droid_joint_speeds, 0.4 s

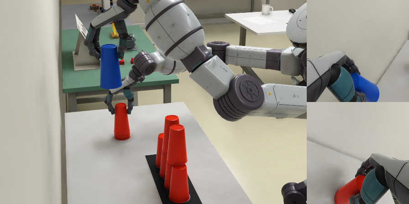R joints 121 37 -81 82 -123 70 -130, 960 -173 141, 1 0 -100, 100 -3 1, 52, tips 22 19 154, 30 90 155, 6 91 155. L joints 138 33 -48 63 63 -101 13, 908 301 558, 0 0 -100, -99 14 0, 51, tips 21 -20 153, 30 -91 154, 6 -91 154. Torso joints 272. Base. Camera 657 1653 964, 7 -92 -39, -100 -7 -2

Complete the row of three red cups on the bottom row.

[0.13, -0.01, 0.05, -0.01, 0.10, 0.13, -0.06, 0.70, 0.000, 0.019, -0.002, 0.001, -0.012, -0.003, 0.000, -0.004, -0.002, 0.00, 0.00, 0.00, 0.00, 0.00, 0.00, 0.00, 0.70, 0.000, 0.000, 0.000, 0.000, 0.000, 0.000, 0.000, 0.000, 0.000, 0.000, 0.000, 0.000, 0.000]
